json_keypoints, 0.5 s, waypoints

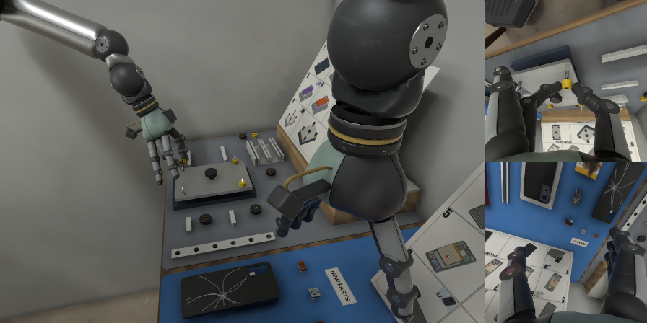R 398 -219 193, 0 0 -100, 0 100 0, 126, tips 0 -75 145, 23 74 147, 0 74 147, -23 74 147. L 410 295 74, 29 -30 -91, 73 69 0, 13, tips 0 17 145, 23 -90 140, 0 -14 147, -23 -83 143. Base. Camera 188 -349 464, 46 71 -53, 82 -57 -5
{"right": {"points": [398.1, -219.5, 313.3, 397.8, -292.5, 193.3, 397.8, -146.4, 193.4], "thumb": [0.0, -75.3, 145.1], "index": [23.0, 73.7, 146.7], "middle": [0.0, 73.7, 146.7], "ring": [-23.0, 73.7, 146.7]}, "left": {"points": [375.7, 330.4, 183.0, 422.1, 306.0, 73.8, 397.9, 283.1, 73.7], "thumb": [0.0, 17.4, 144.8], "index": [23.0, -89.8, 139.5], "middle": [0.0, -13.5, 146.8], "ring": [-23.0, -83.1, 142.5]}, "base": [0.0, 0.0, 0.000]}

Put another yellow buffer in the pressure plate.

{"right": {"points": [398.1, -219.4, 313.3, 397.8, -292.4, 193.3, 397.8, -146.3, 193.4], "index": [23.0, 73.6, 146.8], "middle": [0.0, 73.6, 146.8], "ring": [-23.0, 73.6, 146.8]}, "left": {"points": [376.0, 330.0, 169.6, 417.8, 301.1, 60.4, 403.1, 287.1, 60.4], "thumb": [0.0, 11.8, 142.3], "index": [23.0, -90.9, 138.5], "middle": [0.0, -4.2, 142.7], "ring": [-23.0, -83.2, 142.4]}}
